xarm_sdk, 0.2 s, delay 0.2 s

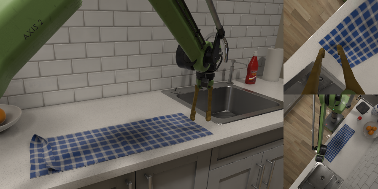R 832 375 974, -1 -1 -100, -87 49 1, 44. Camera 251 -263 1352, 42 85 -33, 90 -44 1
arm.set_servo_cartesian([831.9, 375.4, 973.5, 179.7, -0.5, -119.2])
arm.set_gripper_position(387)

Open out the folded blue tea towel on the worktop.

arm.set_servo_cartesian([839.3, 374.5, 973.1, 180.2, -0.3, -119.5])
